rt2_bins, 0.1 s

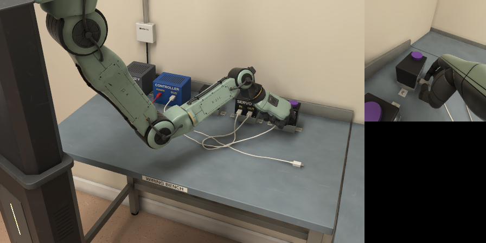R 727 -218 46, 34 11 -93, 34 -94 2, 3, tips 23 41 130, 24 72 131, 8 54 76, -14 52 68. Base. Camera -447 -807 861, 63 57 -54, 67 -74 0

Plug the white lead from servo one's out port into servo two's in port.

0 130 130 128 128 128 118 255 128 128 128 128 128 128 128 128 128 128 128 128 128 128 128
